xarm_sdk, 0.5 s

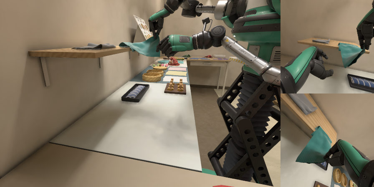R 454 -131 423, 5 -26 -96, 99 -14 9, 0, tips 4 42 123, 18 45 123, 6 45 63, -10 43 56, -22 42 51. L 408 13 352, 54 -59 -59, -84 -37 -39, 27, tips 15 -18 124, 15 -76 125, 6 -43 74, -10 -41 66, -21 -39 59. Base. Camera 426 741 406, 12 -94 -33, -99 -12 0
right.set_servo_cartesian([454.4, -131.0, 422.9, 174.5, 14.7, 80.8])
right.set_gripper_position(0)
right.move_thumb(3.9, 41.8, 123.3)
right.move_index(18.0, 44.8, 123.4)
right.move_middle(6.3, 44.8, 63.0)
right.move_ring(-10.4, 43.2, 55.7)
right.move_little(-21.9, 41.7, 51.0)
left.set_servo_cartesian([407.7, 13.4, 352.3, -146.5, -44.5, -91.1])
left.set_gripper_position(239)
left.move_thumb(14.9, -17.7, 124.3)
left.move_index(15.1, -76.4, 125.0)
left.move_middle(6.5, -43.1, 74.1)
left.move_ring(-9.9, -40.7, 65.8)
left.move_little(-21.0, -38.8, 59.4)
base.move(0.0, 0.0, 0.0)

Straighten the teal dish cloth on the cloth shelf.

right.set_servo_cartesian([454.5, -131.0, 422.9, 174.5, 14.7, 80.8])
right.move_thumb(15.9, 56.9, 119.2)
right.move_index(19.9, 35.7, 119.1)
right.move_middle(6.3, 44.9, 63.0)
right.move_ring(-10.6, 42.8, 55.7)
right.move_little(-21.5, 41.7, 51.0)
left.set_servo_cartesian([397.3, -34.5, 341.3, -133.0, -48.0, -88.9])
left.set_gripper_position(240)
left.move_thumb(15.0, -17.6, 124.3)
left.move_index(15.1, -75.9, 125.0)
left.move_middle(6.5, -43.1, 74.2)
left.move_little(-20.7, -38.8, 59.5)
base.move(-0.1, 0.0, 0.0)
